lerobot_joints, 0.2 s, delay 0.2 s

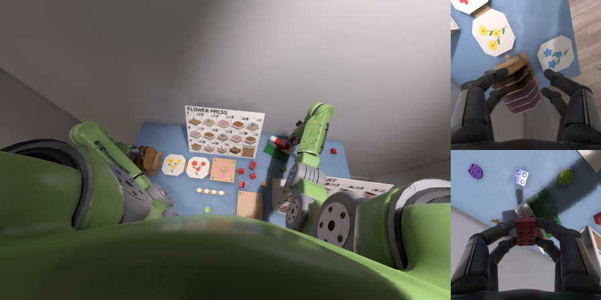R joints 18 11 30 56 140 120 -4, 535 -344 908, 0 0 -100, -57 82 0, 27, tips 18 -22 146, 18 21 146, -18 21 146, -18 -21 146. L joints 53 -28 64 75 58 -146 -21, 291 473 991, -1 0 -100, -89 45 0, 58, tips 19 37 146, 18 -37 147, -18 -37 147, -18 37 146. Torso joints 842. Base. Camera 93 6 1666, 41 4 -91, 11 -99 0
{"right_j1.pos": 18.1, "right_j2.pos": 10.8, "right_j3.pos": 30.0, "right_j4.pos": 56.1, "right_j5.pos": 139.6, "right_j6.pos": 119.5, "right_j7.pos": -3.6, "right_grip.pos": 21, "right_thumb_x.pos": 18.3, "right_thumb_y.pos": -21.8, "right_thumb_z.pos": 146.0, "right_index_x.pos": 18.4, "right_index_y.pos": 21.1, "right_index_z.pos": 146.2, "right_middle_x.pos": -18.4, "right_middle_y.pos": 21.4, "right_middle_z.pos": 146.1, "right_ring_x.pos": -18.4, "right_ring_y.pos": -21.3, "right_ring_z.pos": 146.1, "left_j1.pos": 52.7, "left_j2.pos": -28.0, "left_j3.pos": 64.4, "left_j4.pos": 75.0, "left_j5.pos": 58.1, "left_j6.pos": -145.6, "left_j7.pos": -21.2, "left_grip.pos": 46, "left_thumb_x.pos": 18.6, "left_thumb_y.pos": 36.7, "left_thumb_z.pos": 146.2, "left_index_x.pos": 18.4, "left_index_y.pos": -37.0, "left_index_z.pos": 146.9, "left_middle_x.pos": -18.4, "left_middle_y.pos": -37.3, "left_middle_z.pos": 146.9, "left_ring_x.pos": -18.4, "left_ring_y.pos": 36.5, "left_ring_z.pos": 146.0, "t1.pos": 842.2, "forward.pos": 0.0, "left.pos": 0.0, "turn_left.pos": 0.0}

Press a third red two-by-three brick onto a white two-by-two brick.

{"right_j1.pos": 18.5, "right_j2.pos": 8.8, "right_j3.pos": 31.3, "right_j4.pos": 54.7, "right_j5.pos": 141.2, "right_j6.pos": 116.5, "right_j7.pos": -28.1, "right_grip.pos": 9, "right_thumb_x.pos": 18.3, "right_thumb_y.pos": -13.8, "right_thumb_z.pos": 143.6, "right_index_x.pos": 18.4, "right_index_y.pos": 10.3, "right_index_z.pos": 142.6, "right_middle_x.pos": -18.4, "right_middle_y.pos": 9.5, "right_middle_z.pos": 142.7, "right_ring_x.pos": -18.4, "right_ring_y.pos": -9.7, "right_ring_z.pos": 142.6, "left_j1.pos": 52.7, "left_j2.pos": -28.0, "left_j3.pos": 64.3, "left_j4.pos": 75.0, "left_j5.pos": 58.1, "left_j6.pos": -145.5, "left_j7.pos": -21.2, "left_grip.pos": 46, "left_thumb_x.pos": 18.6, "left_thumb_y.pos": 36.7, "left_thumb_z.pos": 146.2, "left_index_x.pos": 18.4, "left_index_y.pos": -36.9, "left_index_z.pos": 146.9, "left_middle_x.pos": -18.4, "left_middle_y.pos": -37.2, "left_middle_z.pos": 147.0, "left_ring_x.pos": -18.4, "left_ring_y.pos": 36.8, "left_ring_z.pos": 146.1, "t1.pos": 842.2, "forward.pos": 0.1, "left.pos": -0.1, "turn_left.pos": 0.0}
